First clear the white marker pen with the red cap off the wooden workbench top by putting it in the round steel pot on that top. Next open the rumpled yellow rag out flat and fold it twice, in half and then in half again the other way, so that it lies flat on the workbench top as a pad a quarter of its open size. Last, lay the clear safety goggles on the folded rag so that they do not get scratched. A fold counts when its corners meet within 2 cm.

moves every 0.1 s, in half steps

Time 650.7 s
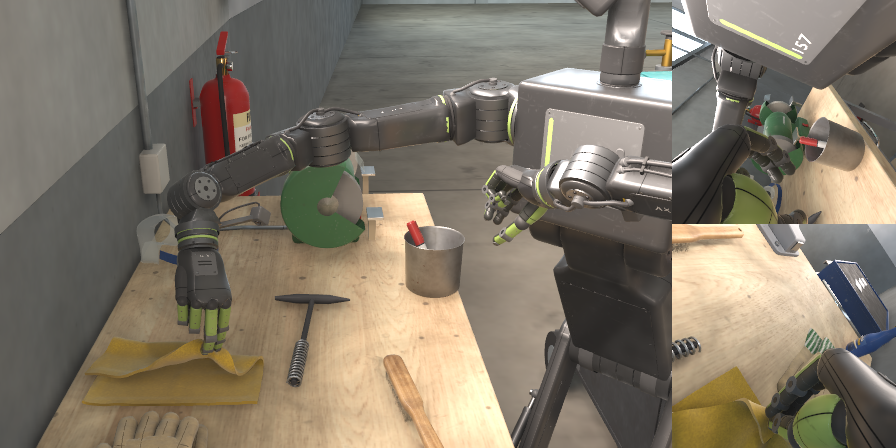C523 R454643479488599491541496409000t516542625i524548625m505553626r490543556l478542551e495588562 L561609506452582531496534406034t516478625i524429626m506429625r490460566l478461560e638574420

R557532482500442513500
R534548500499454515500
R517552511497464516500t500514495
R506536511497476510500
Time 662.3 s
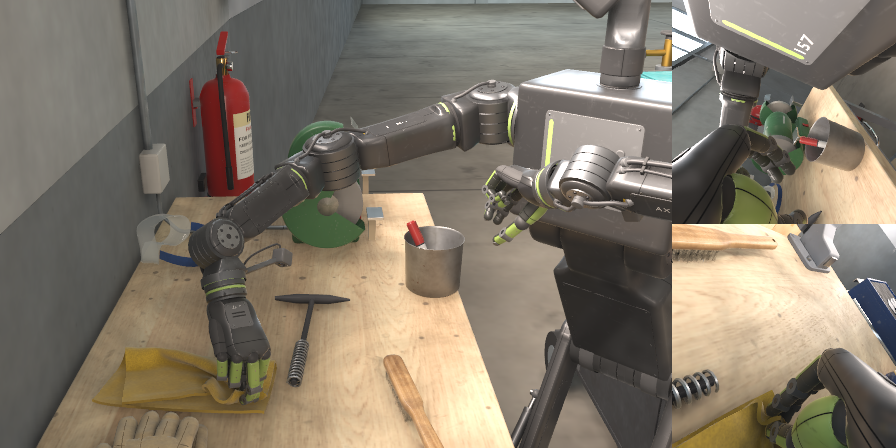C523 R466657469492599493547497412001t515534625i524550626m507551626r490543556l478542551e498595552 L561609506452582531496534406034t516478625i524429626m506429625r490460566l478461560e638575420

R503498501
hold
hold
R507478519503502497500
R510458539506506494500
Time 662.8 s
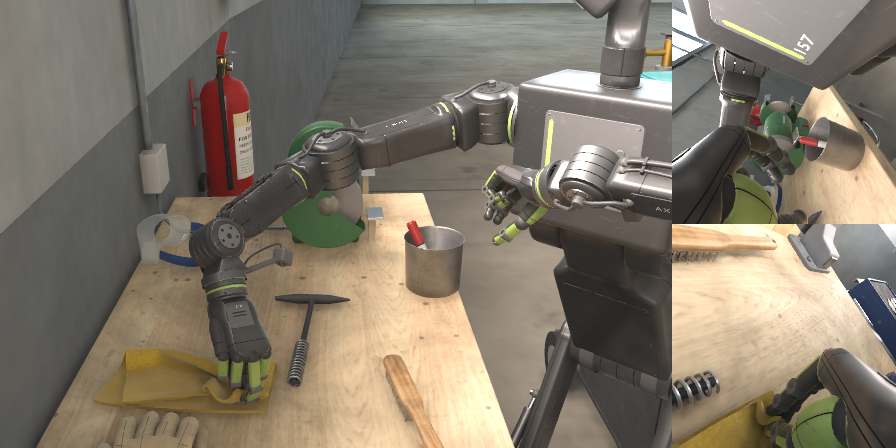C523 R467656470493600494547498412001t515534625i524550626m507551626r490543556l478542551e497595553 L561609506452582531496534406034t516478625i524429626m506429625r490460566l478461560e638575420

R509442554508508493500
R511444554509506490500e487464545
R511470530507496491500
R511504500505486496500
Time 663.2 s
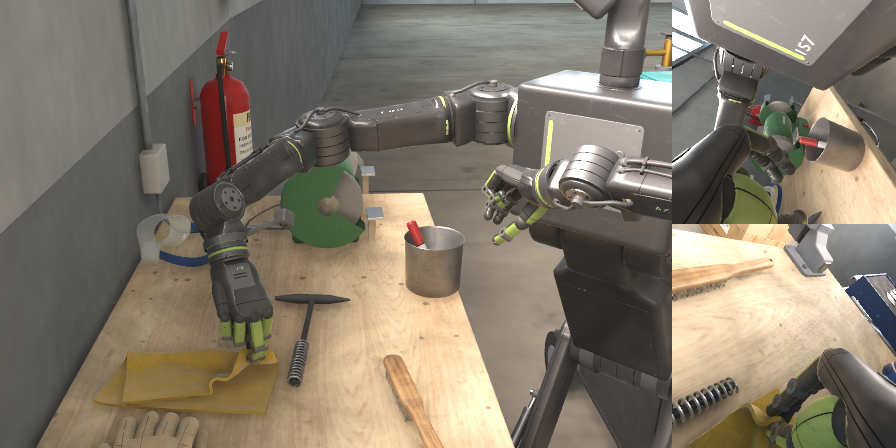C523 R468646480498600499543500410001t515534625i524550626m507551626r490543556l478542551e494588562 L561609506452582531496534406034t516478625i524429626m506429625r490460566l478461560e638575420

R511532477501480502500
R509544467496480506500
R509544471491482510500
R508534480490486512500
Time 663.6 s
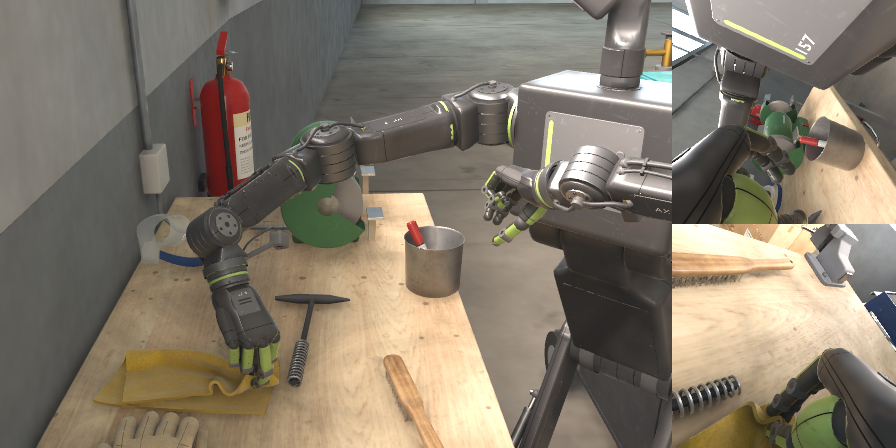C523 R470655474496600496557499418001t516534625i524550626m507551626r490543556l478542551e497594554 L561609506452582531496534406034t516478625i524429626m506429625r490460566l478461560e638575420

R505516492493492509500
R506504498
hold
hold
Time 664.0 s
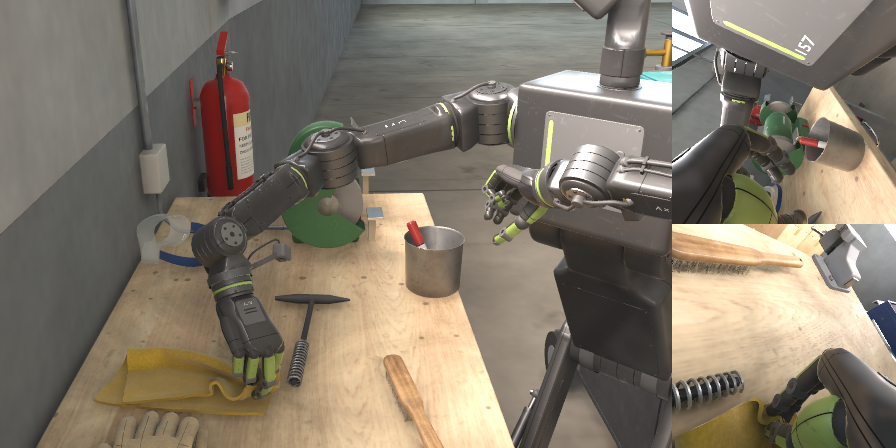C523 R470657473492599493560499420001t516534625i524550626m507551626r490543556l478542551e497595554 L561609506452582531496534406034t516478625i524429626m506429625r490460566l478461560e638575420

R506498494t501519494m498493496
R511496490t500511496i499498499m499500498r500499502l500499501
R515488484t500497499i501512501m500513500r500499503l501498505
R517476481t499487499i500521500m500521500r500498508
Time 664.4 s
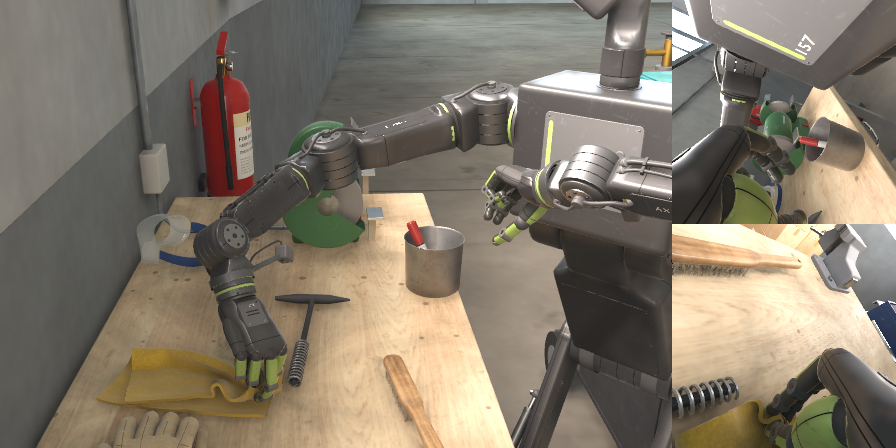C523 R471657470492599493559499420004t515534625i524553626m506554625r490542558l478541553e498595552 L561609506452582531496534406034t516478625i524429626m506429625r490460566l478461560e638575420

R512452487500502500500t500485500i500521499m500521500r500498507l501498506e500476494
R505432496499504498500i500516499l500499504e494462502
R489432504499518496500t500495500i500506499m500504500r500499503
R476448511497536492500t500499500l500500502
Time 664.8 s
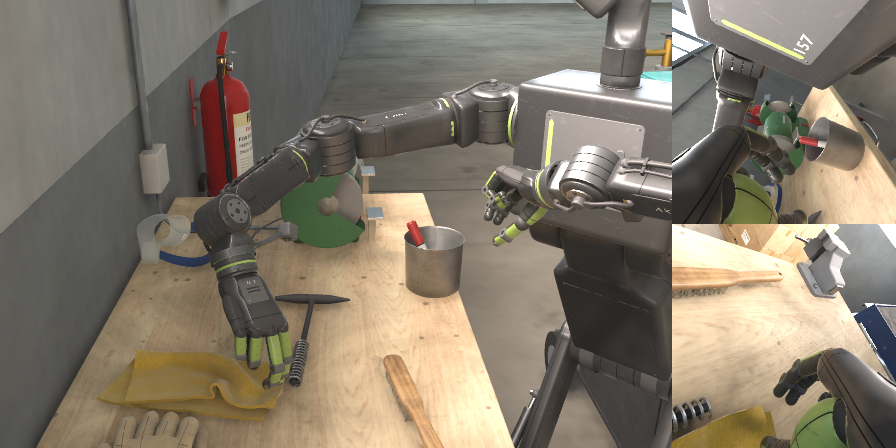C523 R471645468493600493555498416039t515520625i524574626m506574625r490540565l478539559e496589554 L561609506452582531496534406034t516478625i524429626m506429625r490460566l478461560e638575420

R460462514496554489500i500499500
R449480518495566487500t500509500i500494500m500494500
R445488518495572487500t500513500i500489500m500488500
R445488518495574485500t500512500i500488500m500487500e495478534
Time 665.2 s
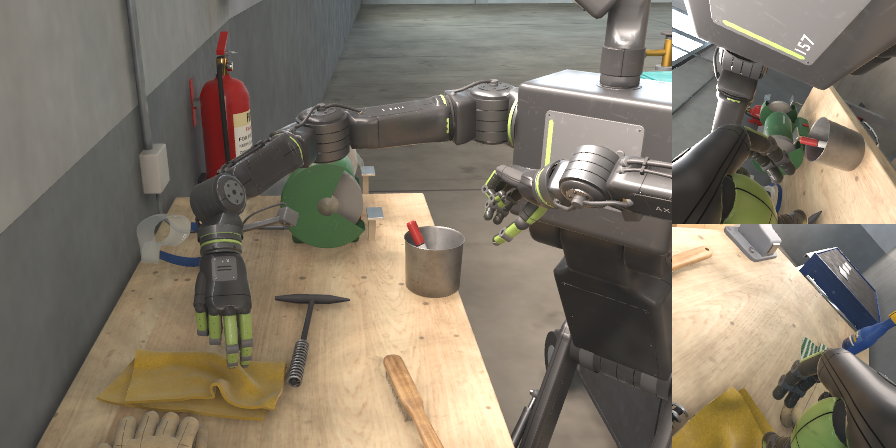C523 R461640472499600493511493401027t515527625i524568625m506568626r490540566l479539560e494586563 L561609506452582531496534406034t516478625i524429626m506429625r490460566l478461560e638575420

R445486518493574486500t500507500i500491500m500492500
R444488516491572488500t500505499i499498500m500498499l500500499
R446498515488570490500t500503500i500496500m500497500
R447500513481568494500t500504499i500498499m500497499
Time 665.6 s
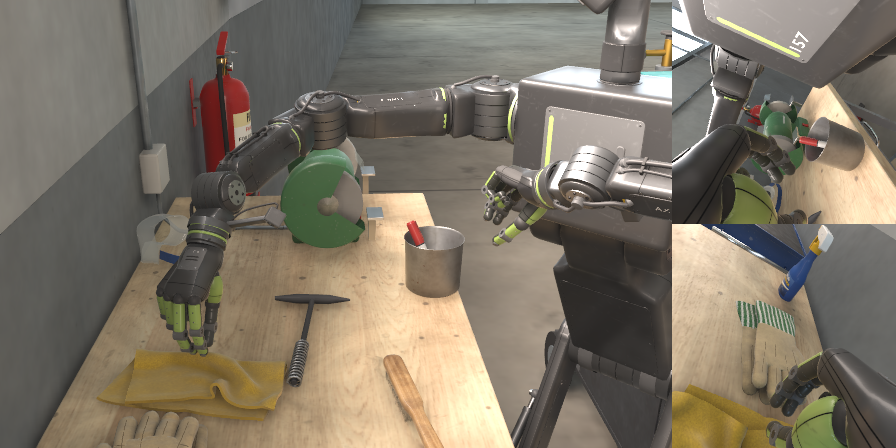C523 R449639475503599486458489410011t515535624i524561625m506560625r490540566l478539559e493581568 L561609506452582531496534406034t516478625i524429626m506429625r490460566l478461560e638574420

R455504510478558499500t500501500i500497500m500497500l501500500e501480508
R462508505477548502500t500505499i499497499m500498499e501488502
R465510504479544501500t500499500i500501500m500501500e499508498
R468508501477542502500t500504499i500499499m500498499r500500499
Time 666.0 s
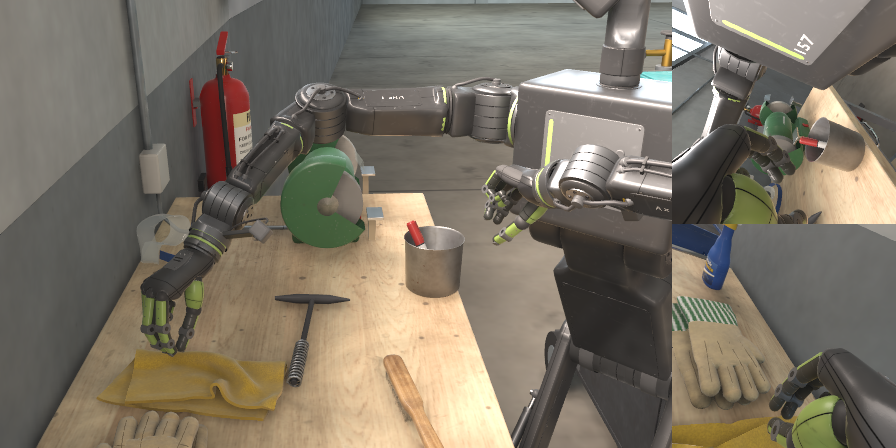C523 R438641476495596471428476435004t515538624i523557625m506557625r490540566l479539559e493579570 L561608506452582531496534406034t516478625i524429626m506429625r490460566l478461560e638574420

R467514501478542504500t500498501i501500501m500500501r500501500
R466514500479542506500
R467510501479540506500i500500501r500500501
R473508501481536505500
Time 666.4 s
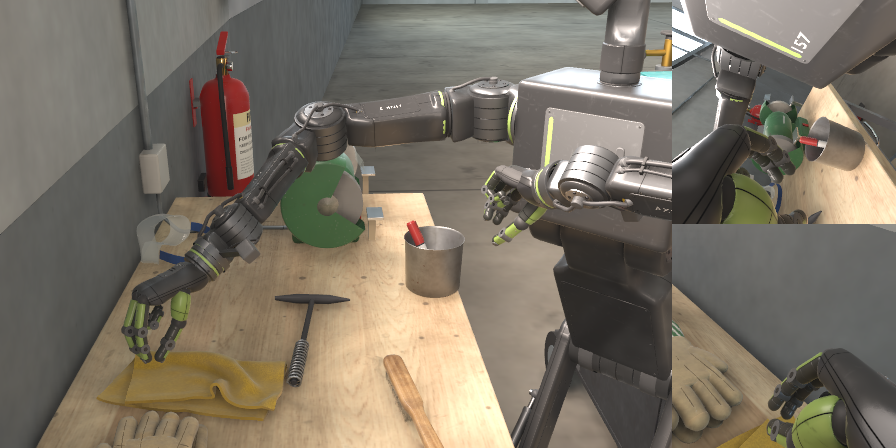C523 R430644476481590460413466464006t515537625i524557626m506557626r490540566l479539559e494588570 L561609506452582531496534406034t516478625i524429626m506429625r490460566l478461560e638574420

R484504502488524502500e502522482
hold
R500494500499502503500
hold
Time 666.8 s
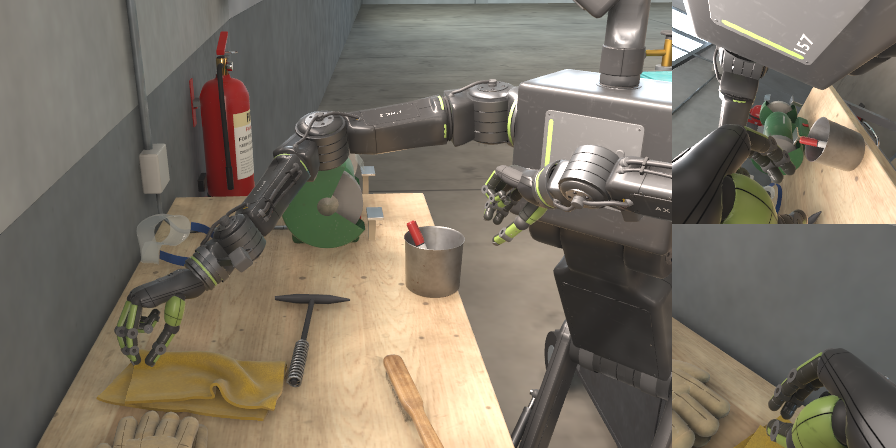C523 R427645476476587458410463476006t515536625i524557626m506557626r490540566l479539559e494591568 L561609506452582531496534406034t516478625i524429626m506429625r490460566l478461560e638575420

hold
hold
L502500499
L497502497499498498500
L487504494501492496500
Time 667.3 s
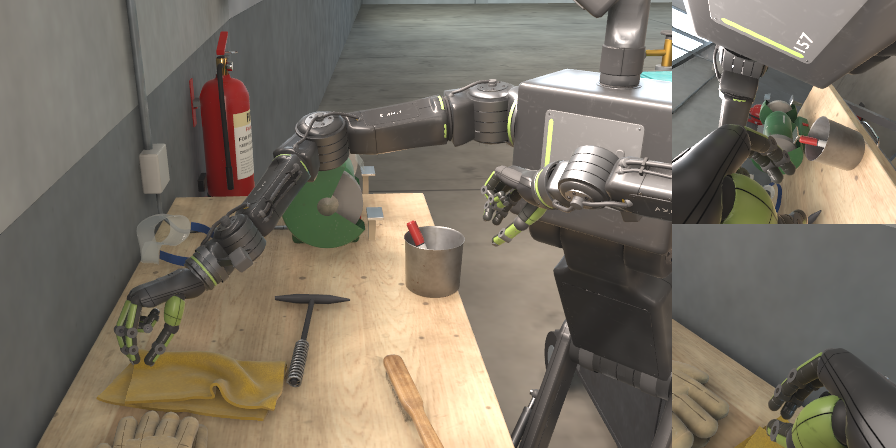C523 R427645476475587458410463476006t515536625i524557626m506557626r490540566l479539559e494591568 L560609506453582531497534406034t516478625i524429626m506429625r490460566l478461560e638575420

L477508489500488494500e484508504
L467512484498484490500e483514500
L458516479500480487500e474512505
L451518475500476487500e472510506
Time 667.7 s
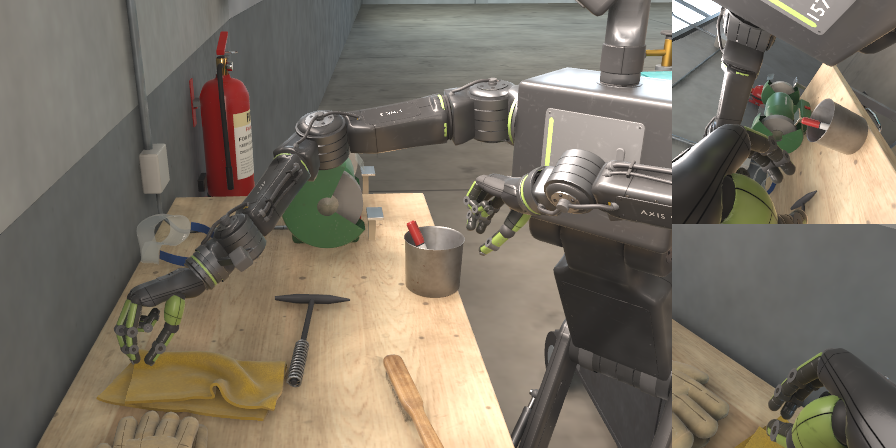C523 R427644476475587458410463476006t515536625i524557626m506557626r490540566l479539559e494591568 L553612502456586526510533406034t516478625i524429626m506429625r490460566l478461560e634576421

L445524471501472485500e470512506
L437524467501466485500e469512507
L430528466501462485500e465520508
L425528463503458484500e458516513
